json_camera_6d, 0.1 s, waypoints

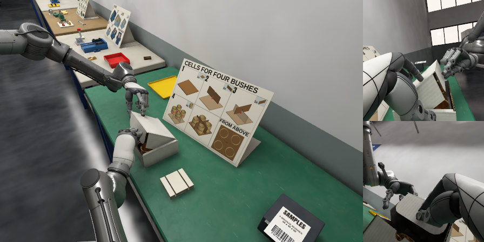R -168 49 735, 19 -23 95, 9 -96 -25, 0, tips 18 48 134, 17 59 136, 7 49 67, -11 47 60. L -183 -28 828, 5 100 -7, -74 9 67, 45, tips 12 -9 134, 16 -93 135, 7 -47 81, -11 -43 71. Base. Camera 624, 0 -78 -63
{"right": {"position": [-0.168, 0.049, 0.735], "rotation": [-0.977, -0.137, 0.160, 0.094, -0.963, -0.251], "gripper": 0.000, "thumb": [0.018, 0.048, 0.134], "index": [0.017, 0.059, 0.136], "middle": [0.007, 0.049, 0.067], "ring": [-0.011, 0.047, 0.060]}, "left": {"position": [-0.183, -0.028, 0.828], "rotation": [-0.672, -0.018, -0.740, -0.738, 0.090, 0.668], "gripper": 0.045, "thumb": [0.012, -0.009, 0.134], "index": [0.016, -0.093, 0.135], "middle": [0.007, -0.047, 0.081], "ring": [-0.011, -0.043, 0.071]}, "base": [0.000, 0.000, 0.000]}

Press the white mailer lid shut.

{"right": {"position": [-0.171, 0.060, 0.742], "rotation": [-0.977, -0.137, 0.162, 0.094, -0.963, -0.251], "gripper": 0.000, "thumb": [0.020, 0.060, 0.130], "index": [0.020, 0.044, 0.131], "middle": [0.007, 0.048, 0.068], "ring": [-0.011, 0.047, 0.060]}, "left": {"position": [-0.188, -0.018, 0.832], "rotation": [-0.714, 0.076, -0.696, -0.689, 0.101, 0.717], "gripper": 0.042, "thumb": [0.011, -0.009, 0.134], "index": [0.017, -0.088, 0.135], "middle": [0.007, -0.047, 0.081], "ring": [-0.011, -0.043, 0.071]}, "base": [0.000, 0.000, 0.000]}
